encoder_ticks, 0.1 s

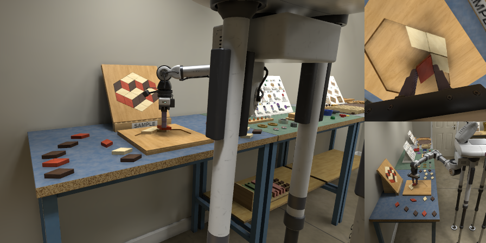R joints 61 103 -90 115 -78 84 -6, 684 -18 57, 1 1 -100, 87 -50 0, 37. Torso joints 627. Base. Camera -232 492 300, 81 -54 -21, -55 -84 2
2738,3219,1023,3357,1157,3004,1976,37,627,0,0,2048

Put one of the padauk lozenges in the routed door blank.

2738,3218,1021,3357,1155,3003,1975,27,627,0,0,2048
